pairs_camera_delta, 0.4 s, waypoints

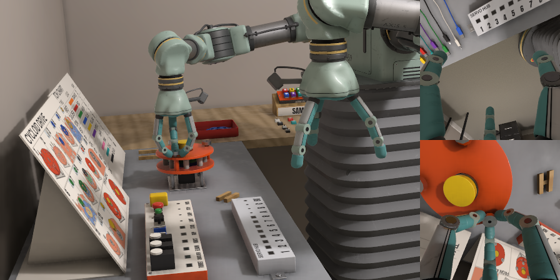R -82 25 1597, 6 97 24, 11 23 -97, 19, tips 0 -17 146, 15 9 146, -15 8 146. L 199 15 1112, 6 97 24, -21 -22 95, 142, tips 0 82 147, 71 -41 147, -71 -41 147. Base. Camera 494, -6 -97 -23

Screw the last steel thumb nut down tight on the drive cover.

R: position x=+0 y=+1 z=+0 rotation rx=+2.3 ry=+38.7 rz=+9.3 grip=-15 thumb thumb_x=+0 thumb_y=+9 thumb_z=-4 index index_x=-10 index_y=-6 index_z=-4 middle middle_x=+9 middle_y=-8 middle_z=-5 | L: position x=+0 y=+0 z=+0 rotation rx=-0.1 ry=+0.0 rz=+0.1 | base forward=+0 left=+0 turn_left=+0.0
